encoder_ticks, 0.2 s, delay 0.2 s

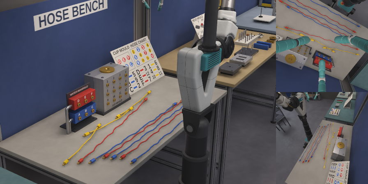R joints -6 147 28 89 -32 100 113, 384 -221 661, 0 1 -100, 0 100 1, 59, tips 0 -36 200, 31 18 200, -31 18 200. Torso joints 500. Base. Camera -831 1565 1159, 54 -74 -40, -80 -60 0
1980,3719,2366,3066,1683,3180,3336,59,0,-36,200,31,18,200,-31,18,200,500,0,0,2048

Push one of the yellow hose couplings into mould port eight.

2007,3656,2301,3090,1735,3085,3259,59,0,-36,200,31,18,200,-31,18,200,501,0,0,2048
